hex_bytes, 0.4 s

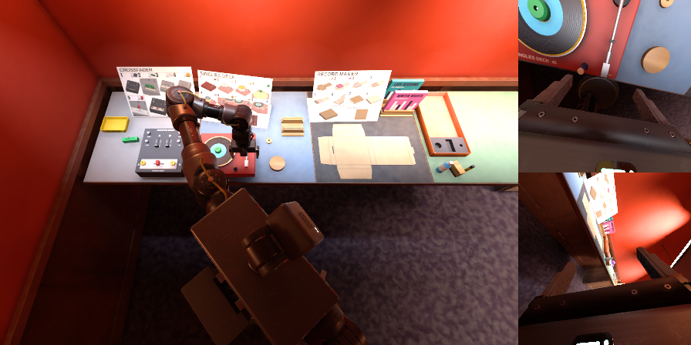R 245 1118 28, 43 6 90, 3 -100 5, 110. L -78 1073 571, 0 100 1, 100 0 0, 110. Base. Camera 1273, -1 91 41, 100 1 0

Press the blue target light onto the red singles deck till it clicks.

8008008008008008000008058427C4800800800000800800800
